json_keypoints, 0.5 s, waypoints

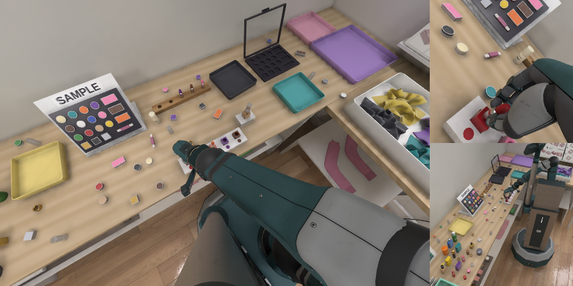R -14 398 67, -3 2 -100, -10 99 3, 6, tips 15 36 124, 21 59 125, 4 56 125. Base. Head 52 69. Camera -25 217 606, 23 28 -93, 78 -62 0
{"arm": {"points": [-10.1, 395.5, 186.8, -12.6, 385.3, 66.6, -15.3, 411.4, 67.3], "thumb": [15.1, 36.4, 123.9], "index": [21.3, 59.1, 124.5], "middle": [4.1, 56.4, 124.8]}, "base": [0.0, 0.0, 0.000], "head": [0.900, 1.200]}

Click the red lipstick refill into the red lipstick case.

{"arm": {"points": [-10.2, 395.4, 187.0, -13.0, 388.2, 66.8, -15.1, 408.0, 67.4], "thumb": [18.7, 56.6, 115.9], "index": [20.1, 43.8, 118.1], "middle": [4.7, 48.8, 121.2]}}
